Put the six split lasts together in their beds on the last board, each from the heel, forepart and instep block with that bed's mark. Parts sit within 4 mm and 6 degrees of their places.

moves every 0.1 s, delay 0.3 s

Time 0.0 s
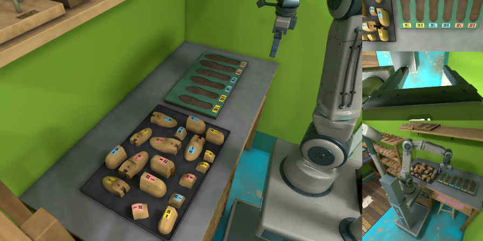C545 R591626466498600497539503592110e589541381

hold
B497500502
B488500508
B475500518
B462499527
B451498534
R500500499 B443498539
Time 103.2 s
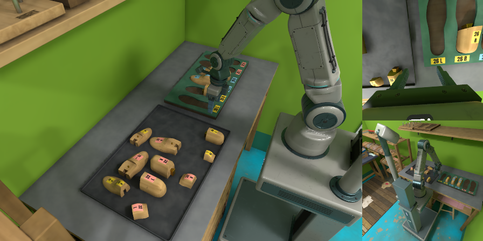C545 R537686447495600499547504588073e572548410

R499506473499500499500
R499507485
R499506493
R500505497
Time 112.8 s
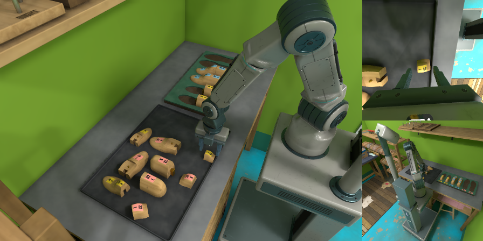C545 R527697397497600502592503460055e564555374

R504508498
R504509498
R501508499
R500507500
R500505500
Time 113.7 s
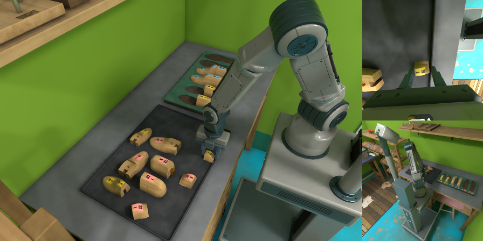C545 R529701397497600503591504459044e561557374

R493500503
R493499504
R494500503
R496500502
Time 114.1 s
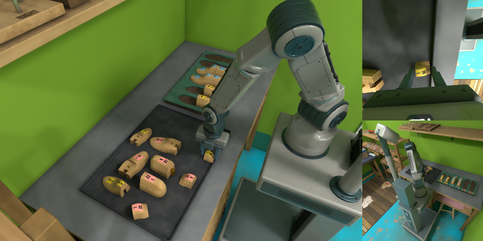C545 R528702397497600502591504459044e560558375

R498501501500500500500
R499502500
R500503500
R500505500
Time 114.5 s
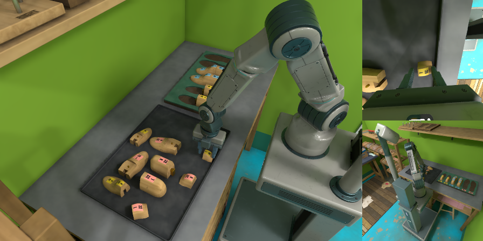C545 R525702398497600502591503459044e559558375

R500506500
R499507500
hold
hold
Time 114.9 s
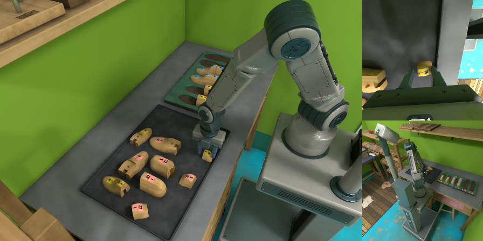C545 R525702398498600502591503459045e558559375

hold
R498500500
R498495500
R499491500
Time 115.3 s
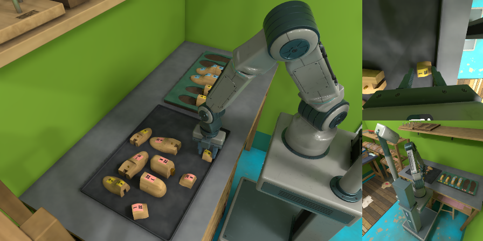C545 R526702398498600502591502459045e558559375

R500490500
R500492500
R499495500
hold
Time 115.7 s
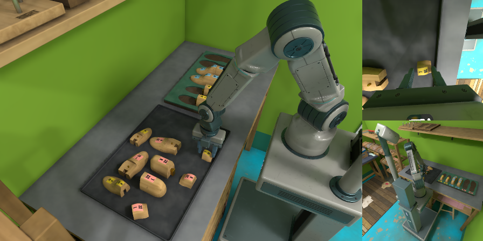C545 R525700398497600502591503459044e560558374

hold
hold
R503503499
R505505497
R505507498
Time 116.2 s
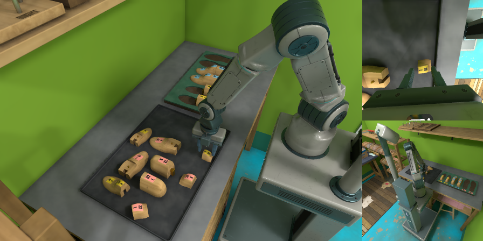C545 R525698398497600502591503459044e562557374

R502507499
R501506500
R500504501
R499502501
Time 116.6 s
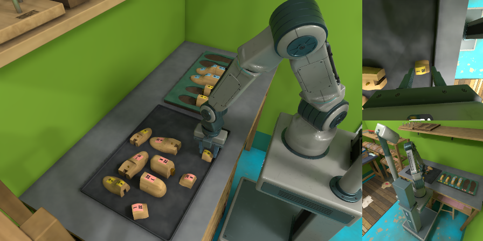C545 R527701397497600502591503459044e561557374

R497500502
R496500502
R497500502
R498500501
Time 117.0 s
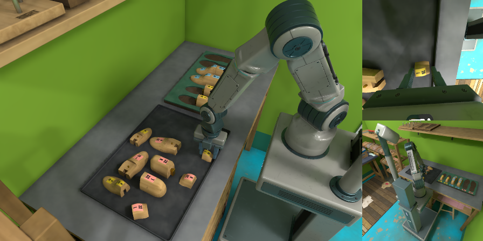C545 R526702397497600502591503459044e559558375

R499500501
hold
R500501500
R499502500
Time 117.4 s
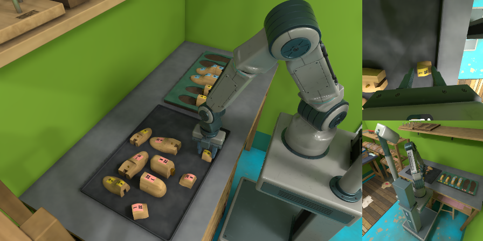C545 R525702398497600502591503459044e559558375

R499503500
R499504500
R499505500500500500500
hold
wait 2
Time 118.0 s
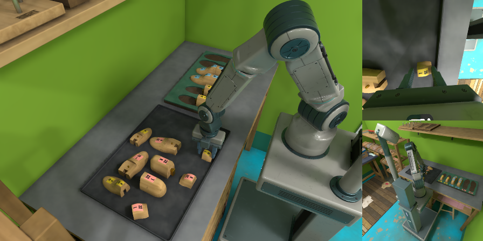C545 R525702398498600502591503459045e558559375

R498499500
R498494500
R499491500
R500490501
R500493501
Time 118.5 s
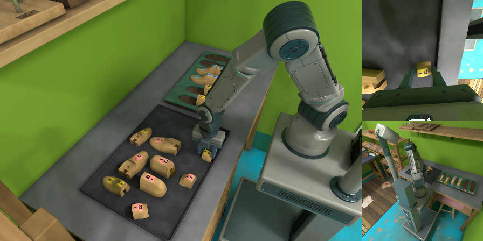C545 R525702398498600502591502459044e558559375

R500495500
hold
R500499500
hold
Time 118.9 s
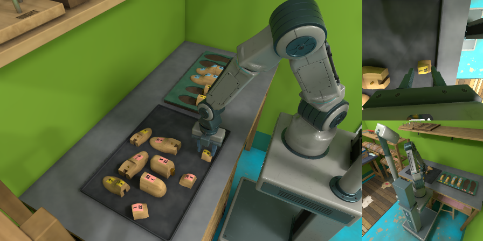C545 R525699398498600502591503459044e561557374

hold
R502503498
R505506497
R505507497
R502507499
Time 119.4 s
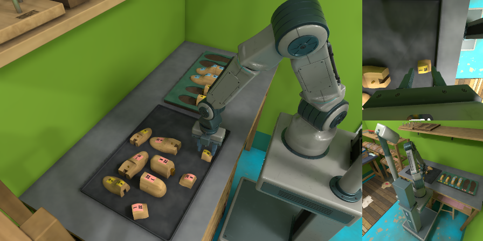C545 R525698398497600502591503459044e562557374

R501506500
R500504501
hold
R498500501
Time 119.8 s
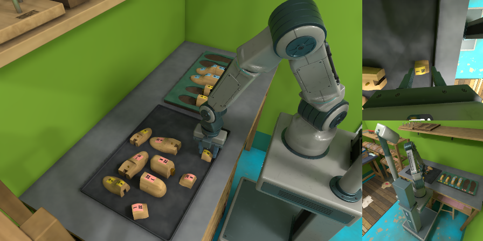C545 R526701397497600502591503459044e560558374

R497500501
R497500501
R498500501
R498500501
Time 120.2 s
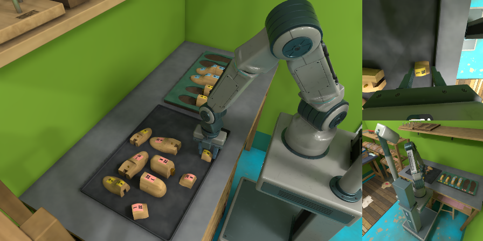C545 R526702397497600502591503459044e559558375

hold
R500501500
R500503500
R500504500
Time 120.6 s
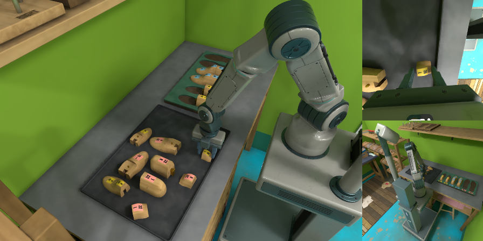C545 R525702398498600502591503459044e559559375

R500504500
R500505500
hold
hold
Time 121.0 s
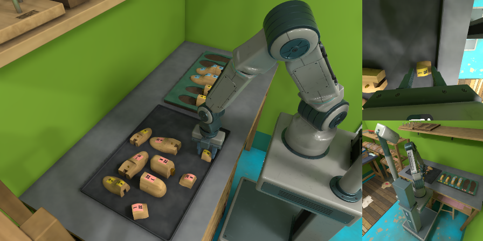C545 R525702398498600502591503459045e558559375

hold
hold
hold
hold
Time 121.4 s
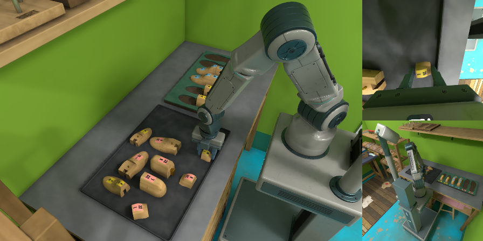C545 R525704398498600502591503459044e557560375

R500500500500500500491
hold
hold
hold
hold
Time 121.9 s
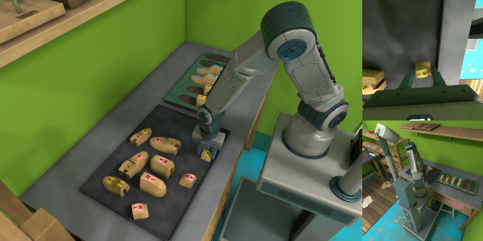C545 R525704398498600502591503459044e557559375

hold
R499492501
R495483502500498500500
R486476504500491500500
R475474507500484500500
R463479511500478500500
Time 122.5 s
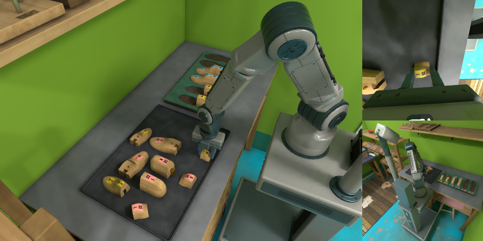C545 R525703398498600502591503459038e558559375

R455487513500474500500
R452492513500472500500
R452493512500471500500
R453493512500471500500
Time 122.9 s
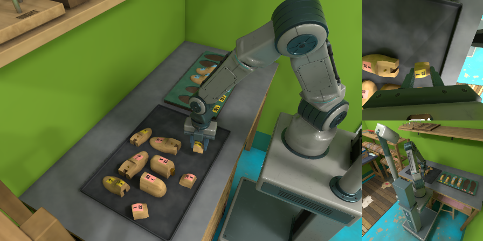C545 R515693400497600501598503479038e561557375

R453494513500472500500
R453494513500472501500e478518512
R453494512500472501500
R453494512500472501500
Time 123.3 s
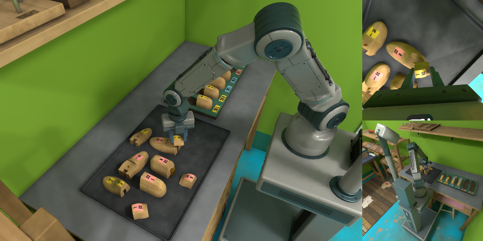C545 R496690406497600500598503520038e552562380

R453495512500472500500
R456498512500474500500
R461501510500477501500
R470506507500483501500
